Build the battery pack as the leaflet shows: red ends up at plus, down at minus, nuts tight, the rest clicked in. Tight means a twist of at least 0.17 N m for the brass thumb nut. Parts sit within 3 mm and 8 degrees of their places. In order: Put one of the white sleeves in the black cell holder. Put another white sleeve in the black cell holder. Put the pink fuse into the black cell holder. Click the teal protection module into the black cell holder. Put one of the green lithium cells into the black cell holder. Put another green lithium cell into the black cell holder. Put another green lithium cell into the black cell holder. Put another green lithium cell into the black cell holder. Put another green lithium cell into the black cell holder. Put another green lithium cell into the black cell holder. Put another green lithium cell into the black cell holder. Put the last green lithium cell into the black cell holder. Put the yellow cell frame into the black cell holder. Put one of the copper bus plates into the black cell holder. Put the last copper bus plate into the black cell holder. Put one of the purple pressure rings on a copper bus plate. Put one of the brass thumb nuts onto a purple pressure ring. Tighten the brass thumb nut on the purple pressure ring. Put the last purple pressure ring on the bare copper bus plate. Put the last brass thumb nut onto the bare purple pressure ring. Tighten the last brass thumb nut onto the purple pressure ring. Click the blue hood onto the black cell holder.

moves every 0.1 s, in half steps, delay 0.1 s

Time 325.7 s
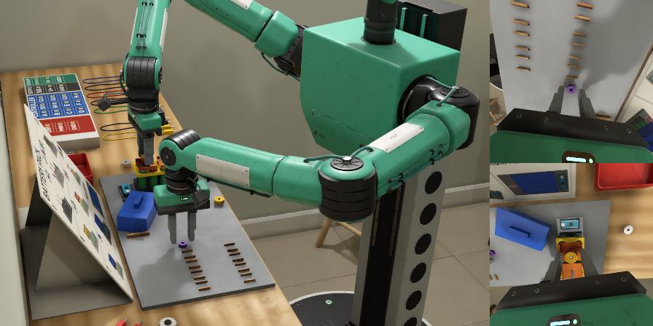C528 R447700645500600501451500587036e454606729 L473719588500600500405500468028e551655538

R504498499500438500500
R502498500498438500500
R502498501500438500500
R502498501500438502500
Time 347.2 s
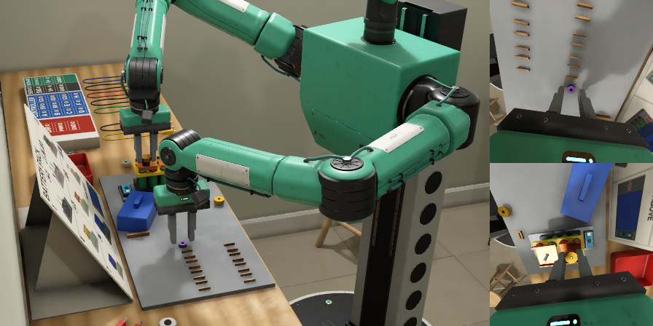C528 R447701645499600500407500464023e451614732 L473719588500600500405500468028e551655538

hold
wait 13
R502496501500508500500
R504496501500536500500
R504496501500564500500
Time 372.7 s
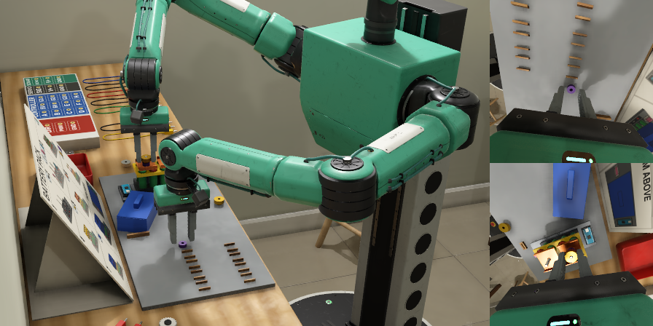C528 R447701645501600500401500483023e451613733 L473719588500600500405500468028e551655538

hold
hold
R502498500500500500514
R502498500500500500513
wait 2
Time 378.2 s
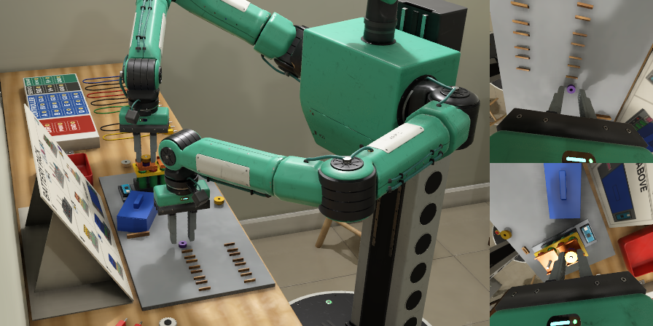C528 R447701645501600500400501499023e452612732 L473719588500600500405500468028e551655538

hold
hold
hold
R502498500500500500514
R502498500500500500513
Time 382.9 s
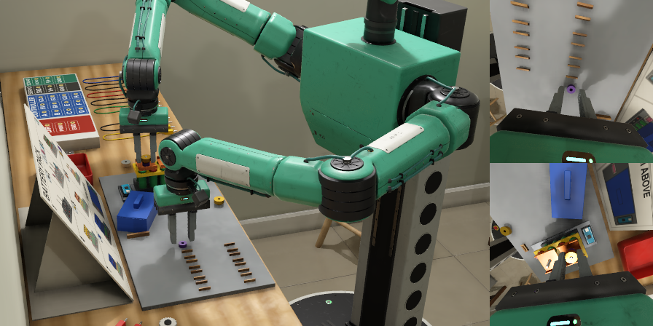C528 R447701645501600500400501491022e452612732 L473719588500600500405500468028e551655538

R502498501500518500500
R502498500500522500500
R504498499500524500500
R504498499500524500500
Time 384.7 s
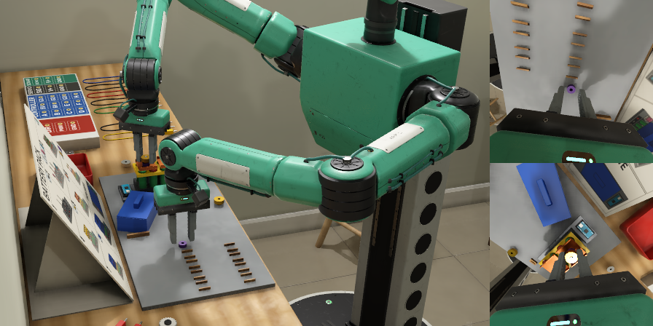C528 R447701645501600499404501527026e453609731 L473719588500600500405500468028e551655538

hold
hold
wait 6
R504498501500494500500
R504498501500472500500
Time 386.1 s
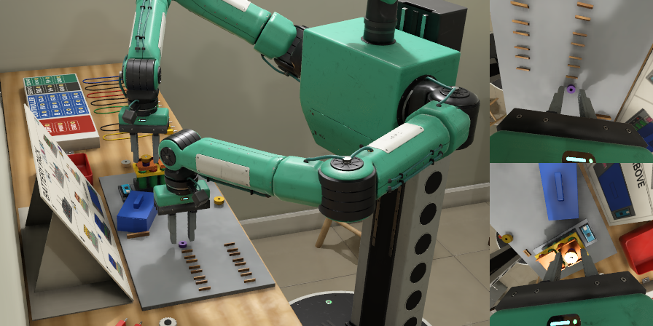C528 R447701645501600499400501498036e452611732 L473719588500600500405500468028e551655538

R504498499500438500500
R502498500500438500500
R502498500500440500500
R502498500498446500500
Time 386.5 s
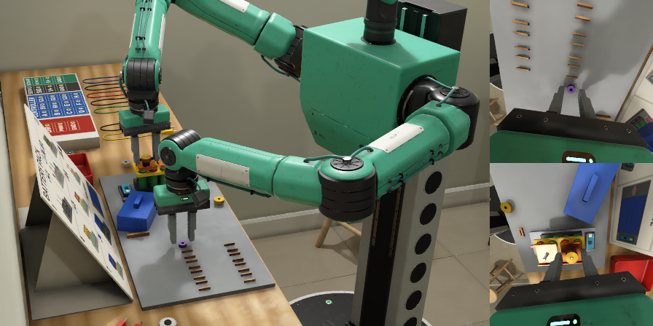C528 R447701645501600500411501453036e451613732 L473719588500600500405500468028e551655538

R502496500498468500500
hold
hold
hold
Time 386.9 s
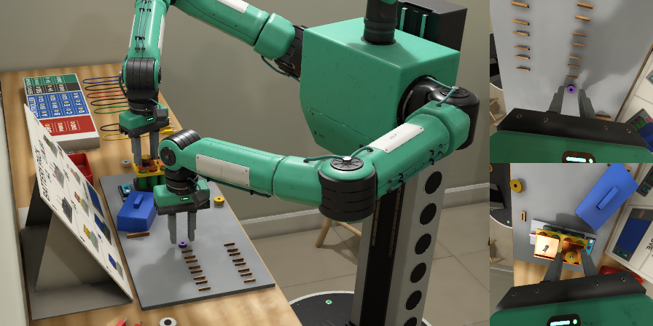C528 R447701645502600500426501433036e451615733 L473719588500600500405500468028e551655538

hold
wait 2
R502498501500500502464
hold
R504498499
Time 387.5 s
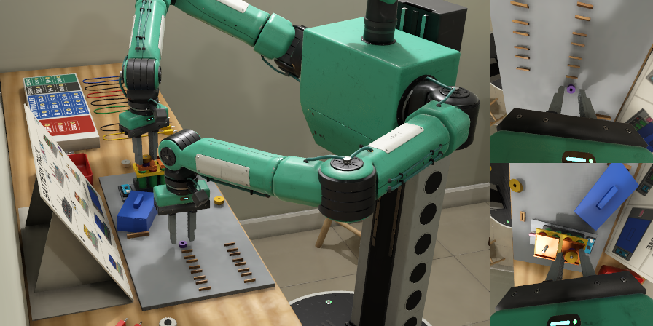C528 R447701645501600500426500433024e451614733 L473719588500600500405500468028e551655538

hold
hold
hold
R504498499
hold
hold
hold
hold
R502498500
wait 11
R502498501500502500500
R502498501500510500500
R504498501500518500500
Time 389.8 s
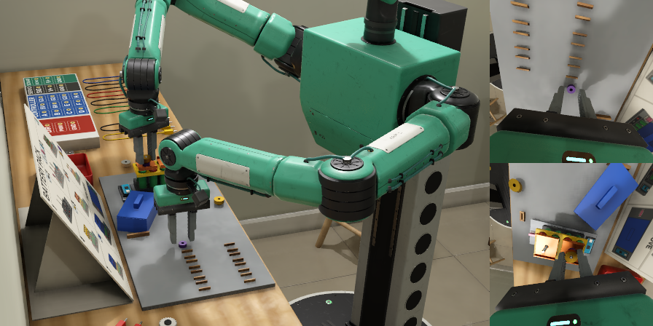C528 R447701645501600500426500433023e451614733 L473719588500600500405500468028e551655538

R504498499500522500500
R504498499502522500500
R502498500502522500500
R502498501500522500500
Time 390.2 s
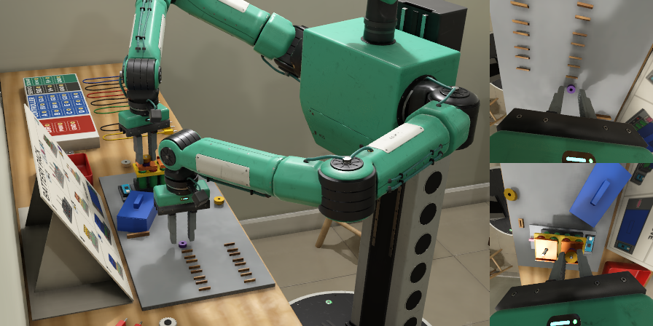C528 R447701645501600500417501445023e451613733 L473719588500600500405500468028e551655538

R502498501500524500500
R502498501500524500500
R502498500500496500500
hold
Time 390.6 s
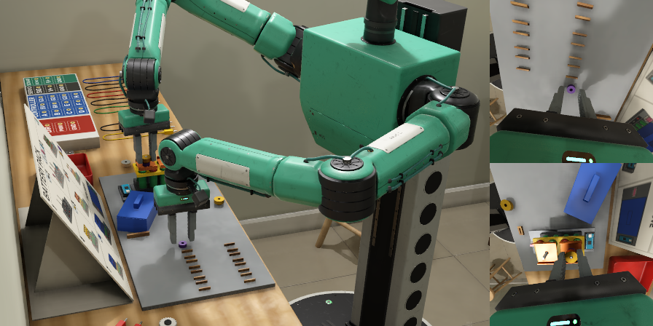C528 R447701645501600499409501458022e452612733 L473719588500600500405500468028e551655538

hold
hold
hold
R502498500500498500514
hold
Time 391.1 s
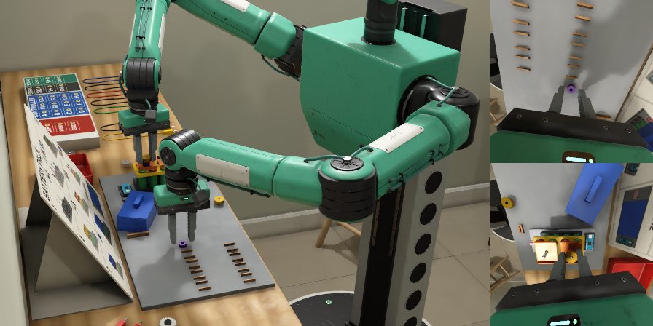C528 R447701645501600500412501453022e451613733 L473719588500600500405500468028e551655538

hold
hold
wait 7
R504490499
R504482499
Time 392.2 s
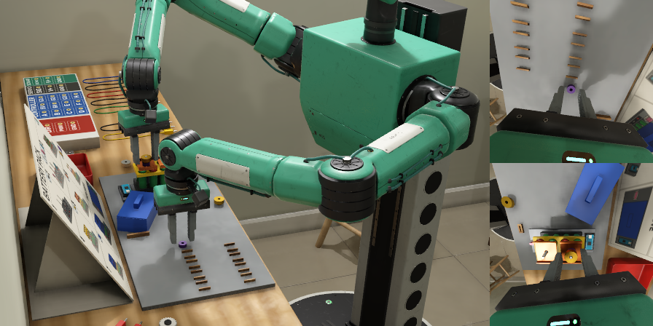C528 R447701645501600500412501452036e451613733 L473719588500600500405500468028e551655538

R502468500 L504502499
R499460504 L504504499
R490464517 L504508499
R477474532 L504510499
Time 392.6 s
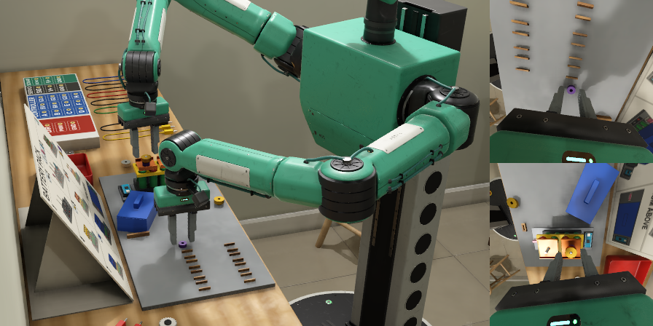C528 R447696646501600499412501452036e453611734 L473720588500600500405500468028e552655538

R462486550 L504510501
R451494563 L504508501
R444498568
R441500573e507534558 L502502500
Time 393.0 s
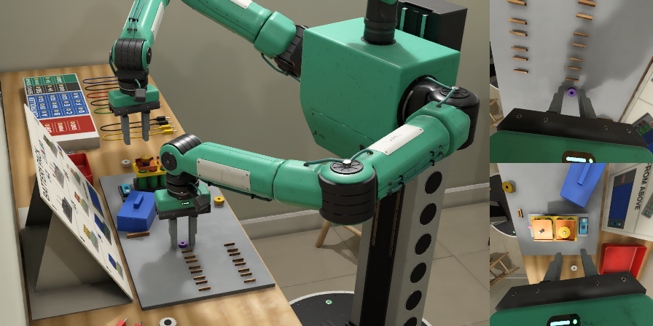C528 R439693655501600499412501452036e455613744 L474722588500600500405500468028e552656538

R440500576e509536557
R442500577e511532555 L502500500500500500496
R447498572
R455500564
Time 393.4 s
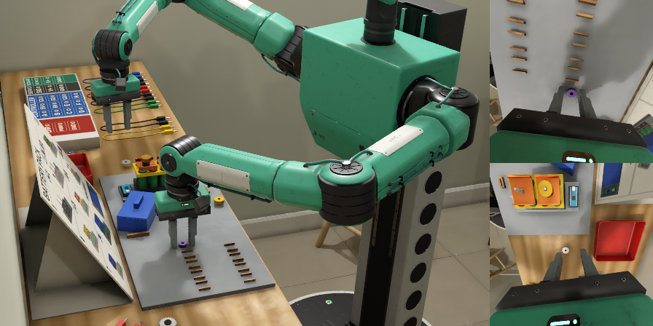C528 R426693671502600499412501452036e457620758 L473722588500600500405500468027e552657538

R462498550 L504498499500500500496
R470494538
R481494525 L502498500500500500496
R490496517
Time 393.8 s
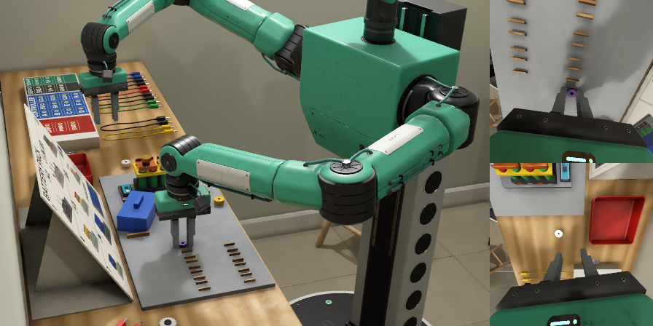C528 R417693683502600499412501452036e460623765 L474722588500600500405500468020e552657538

R496496509 L504498501500500500496
hold
hold
hold
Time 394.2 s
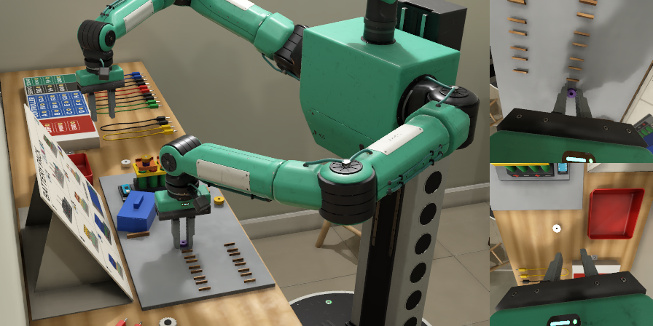C528 R415693685501600500412501452036e460624766 L474722588500600500405500468017e552657538

L502498500500500502506
hold
L502496500500500500500
L502494500
L502490500
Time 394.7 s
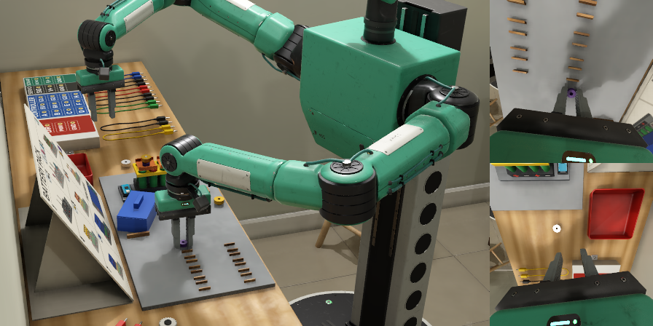C528 R415693685501600500412501452036e460624766 L474722588500600500405500468017e552657538

L502490500
L504488499
L504486499
hold
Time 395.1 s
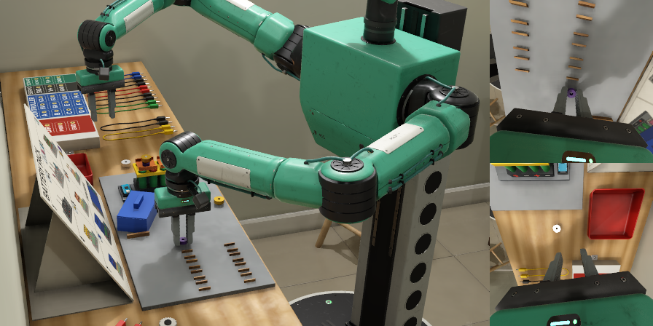C528 R415693685501600500412501452036e460624766 L474720588500600500405500468017e552656538

hold
L502498500
hold
L502496500
L500492502
L501484504
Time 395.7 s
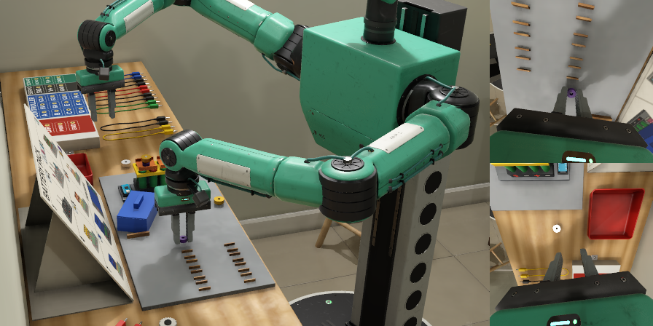C528 R415693685501600500412501452036e460624766 L474719588500600500405500468017e552655538

L502474508
L501462512
L500454518
L498450527
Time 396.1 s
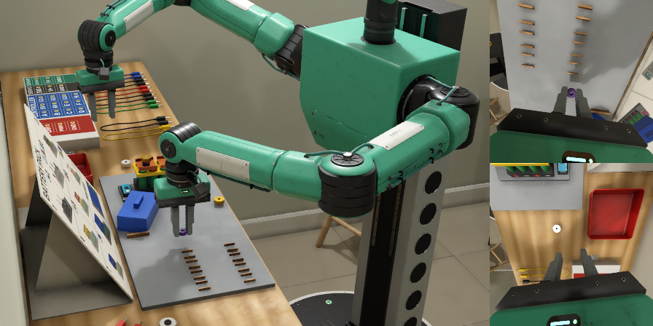C528 R415693685501600500412501452036e460624766 L473714589500600500405500468017e551653538

L492452545
L485456561
L482462574
L481466578
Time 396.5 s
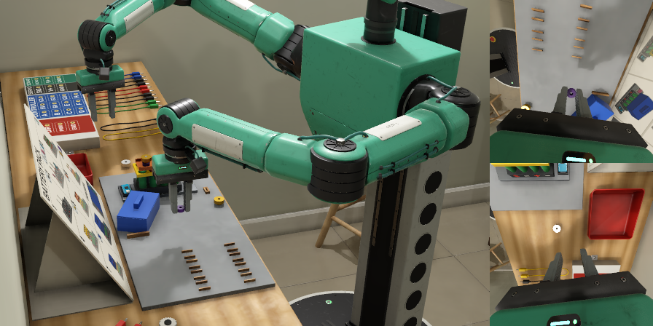C528 R415692685501600500412501452036e460624766 L471704599500600500405500468017e546648543

L484468580
L486470579
L488474579
L487478577
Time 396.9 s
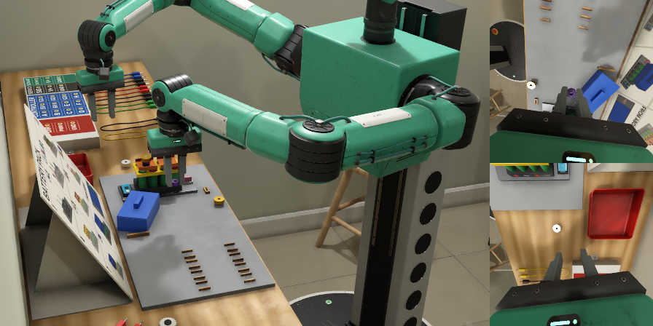C528 R415693685501600500412501452036e460624766 L467698616500600500405500468017e537644554

L488484579
L490490580
L487494577
L484494573
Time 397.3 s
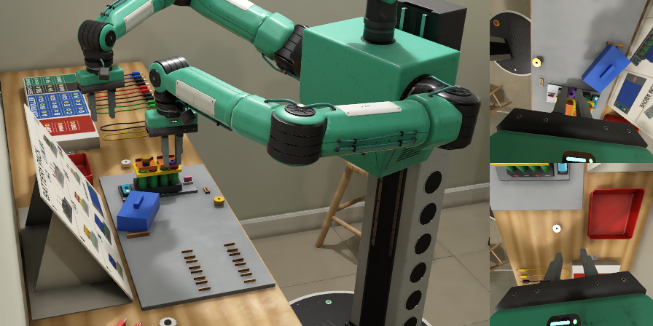C528 R415693685501600500412501452036e460624766 L464695632500600500405500468017e529642566

L484494565
L488498556
L493502541
L497508523
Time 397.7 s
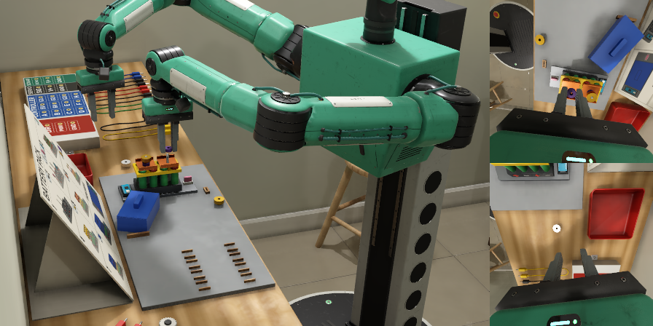C528 R415693685501600500412501452036e460624766 L460694647501600500405500468017e523642578

L500510508
L502510500
hold
hold
